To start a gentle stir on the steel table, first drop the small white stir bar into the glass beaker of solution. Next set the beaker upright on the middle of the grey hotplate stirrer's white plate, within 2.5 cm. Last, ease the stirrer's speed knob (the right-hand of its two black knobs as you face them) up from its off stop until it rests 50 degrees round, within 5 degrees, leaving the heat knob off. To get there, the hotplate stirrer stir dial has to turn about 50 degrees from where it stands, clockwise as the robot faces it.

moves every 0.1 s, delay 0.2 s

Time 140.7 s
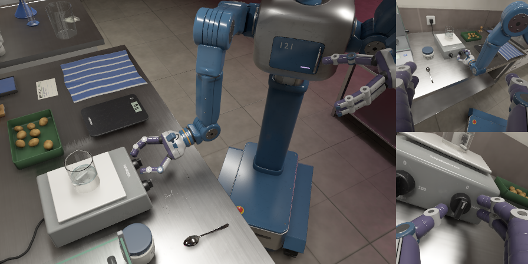C544 R457694415412524459452458577042t500470645i512530646m488530647e514599454 L577606397411544510505488599126t500575645i512426647m488426647e658552468

Rt500505500i500496500m500495500
Rt500505500i500496500
Rt500505500i500496500m500495500
Ri500496500m500495500
Rt500500499i500496500m500495500
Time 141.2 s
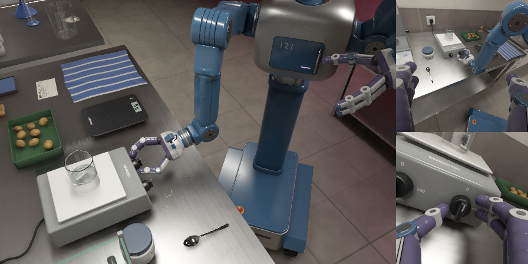C544 R456694414412524459452458577036t500474646i512527646m488526647e513599454 L577606397411544510505488599126t500575645i512426647m488426647e658552468

Ri500496500m500495500
Ri500496500m500495500
Ri500496500m500495500
Rt500499500i500496500m500495500
Ri500496501m500495500
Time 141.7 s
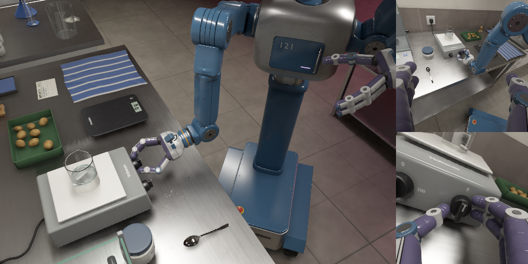C544 R456694414412524459452458577030t500474645i512522646m488519647e513599454 L577606397411544510505488599126t500575645i512426647m488426647e658552468

Ri500496501m500499500
Ri500499500m500499499
Rt500503500i500498499m500496499
Rt500507499i500496498m500494498
Rt500506499
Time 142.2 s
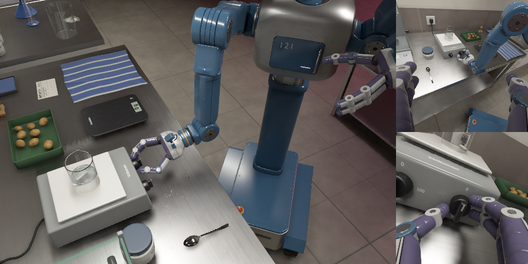C544 R456694415412524459452458577027t500473645i512518647m488516647e513599454 L577605397411544510505488599126t500575645i512426647m488426647e658552468

R500499501499500500500t500506499i500495498m500494498
R500499502497501498500
R500500502494501496500t500507498i500494498m500492497
R500500502490502495500
R500500502486503493500
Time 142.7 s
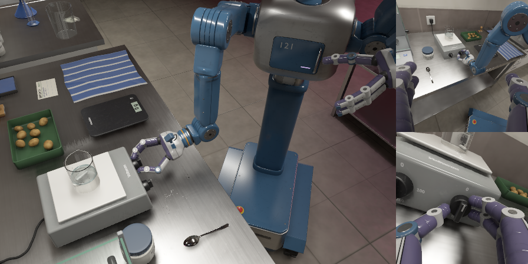C544 R456694414412524459452460578025t500475645i512517646m488515647e513599454 L577606397411544510505488599126t500575645i512426647m488426647e658552468

R501500502485503492500
R501500502485502493500
R500500502485502493500
R500500502486503492500
R501500501486503492500
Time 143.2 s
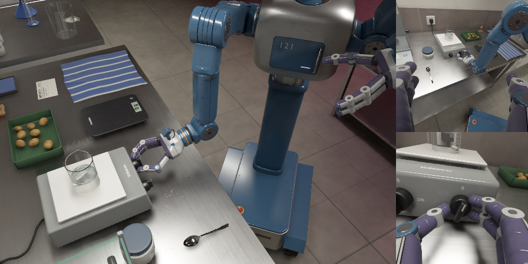C544 R456694414414525456452485586024t500475645i512517646m488515646e511599455 L577606397411544510505488599126t500575645i512426647m488426647e658552468

R501500501485502493500
R500500502485502493500
R501500501485502492500
R501500501485503492500
R501500501486503493500
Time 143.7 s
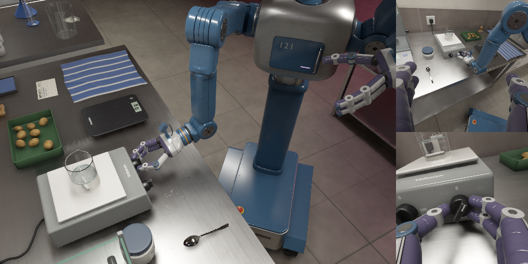C544 R456695414415525453456516588024t500475645i512517646m488515646e509599455 L577606397411544510505488599126t500575645i512426647m488426647e658552468

R501500501489502494500
R501500501492501496500
R500500502495501498500
hold
R501500501500500500500
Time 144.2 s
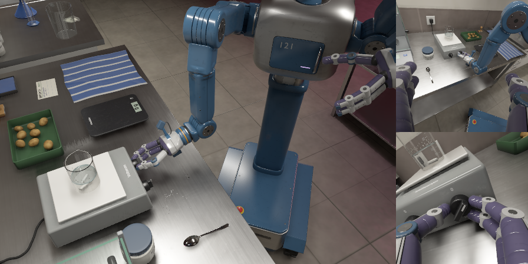C544 R457695414416524451463540584024t500475645i512518646m488515646e508599455 L577605397411544510505488599126t500575645i512426647m488426647e658552468

hold
Rt500505499i500496499m500495499
Rt500502500i500499500m500498500
Rt500499500i500501500m500501500
Rt500497500i500503500m500503500
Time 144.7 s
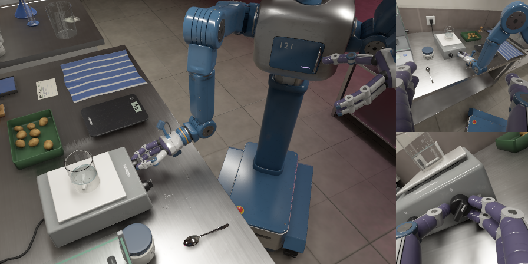C544 R457695414416524451463542583024t500475645i512517646m488515646e508600455 L577605397411544510505488599126t500575645i512426647m488426647e658552468

Rt500495500i500505500m500505500
R500499502t500487500i500517499m500520499
Rt500491500i500518499m500517499
Rt500496500m500513499
Ri500504500m500505500
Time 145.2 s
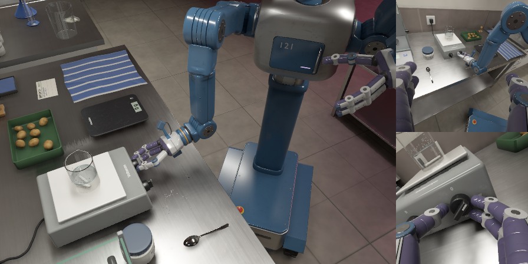C544 R457695414416524451463542583036t500469645i512523647m488521647e508600455 L577606397411544510505488599126t500575645i512426647m488426647e658552468

Rt500501500
R501499503i500497501
R508498506
R516496510500500499500t500498500i500500501m500501500
R523490513502500497500i500501500
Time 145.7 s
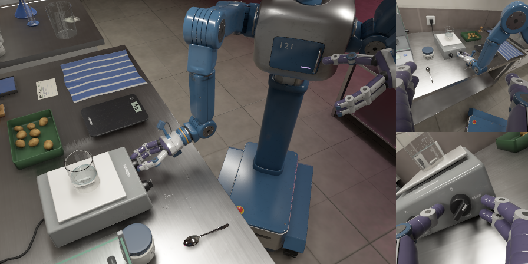C544 R457695414416524451463542583053t500465645i512535646m488534646e508599455 L577606397411544510505488599126t500575645i512426647m488426647e658552468

R527485515503500494500t500495500i500504500m500504500
R526479515505500490500m500504500
R522475513507500487500t500495500i500506500m500506500
R520474512508500486500t500496500m500505500
R519475511507500486500t500496500i500505500m500505500
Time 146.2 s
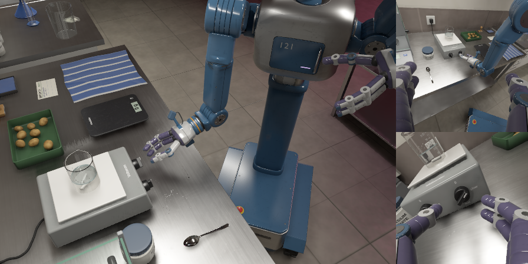C544 R468689420419533452467541585059t500461645i512537647m488537646e523589456 L577606397411544510505488599126t500575645i512426647m488426647e658552468

R514481509506501489500
R511486506504500492500
R506493503502500496500
R503498501501500498500
R501500501
